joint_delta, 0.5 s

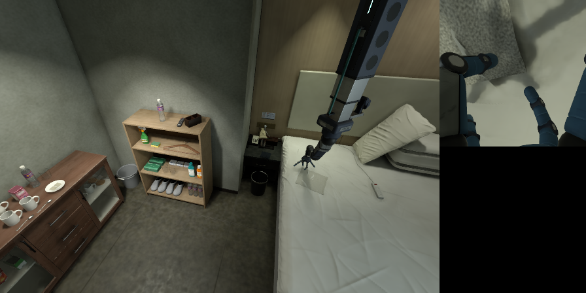R joints -53 23 53 0 -80 -12, 238 321 19, -4 -5 -100, 41 91 -6, 58, tips 0 -37 147, 111 0 132, 0 36 147, -111 0 133. Torso joints 395. Base. Camera -1243 -866 1529, 29 75 -60, 93 -37 0

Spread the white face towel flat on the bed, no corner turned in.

R497469582496495508506t500498500i504500497m500503500r496500496 B500500500
